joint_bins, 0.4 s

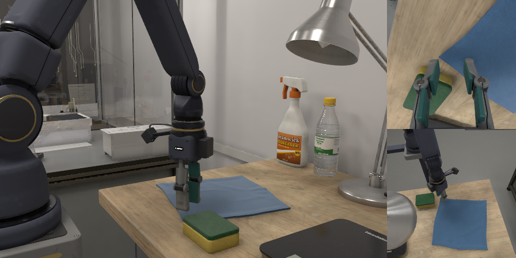R joints -23 28 -5 123 5 29 72, 436 107 926, 0 0 -100, 85 52 0, 34. Camera 90 -486 1192, 51 84 -18, 86 -52 0

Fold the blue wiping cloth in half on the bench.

130 142 130 130 131 112 125 92
